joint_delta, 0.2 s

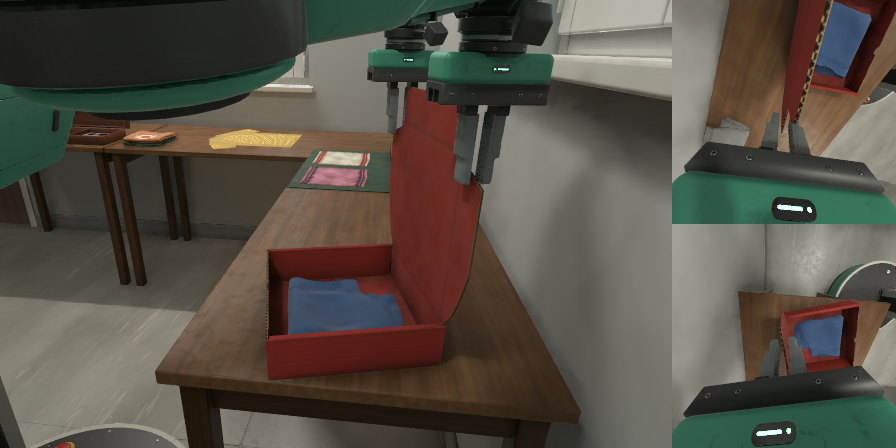R joints 91 28 -82 80 -91 99 -42, 680 -144 282, 0 0 -100, -100 -6 0, 14. L joints 96 30 -90 84 94 -93 -33, 665 146 283, 0 0 -100, -100 -6 0, 14. Torso joints 653. Base. Camera 487 -577 404, 9 92 -39, 100 -9 2

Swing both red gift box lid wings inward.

R495502498503496495500500 L495501499501496504500500 B500500500
